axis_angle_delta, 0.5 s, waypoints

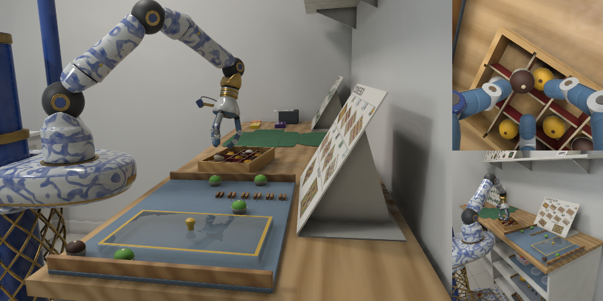R 457 231 85, -13 -33 -93, 18 92 -35, 38, tips 0 -27 147, 23 14 147, -24 14 147. Base. Camera 729 -1019 307, -20 96 -19, 98 19 -4

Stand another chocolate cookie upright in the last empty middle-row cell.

position: -0.1 -0.4 -0.9; rotation: -0.54 0.15 0.83 13.6; gripper: 3.8; thumb: 0.0 -0.1 -0.1; index: 0.0 0.0 0.0; middle: 0.0 0.0 0.0
base: 0.0 0.0 0.0
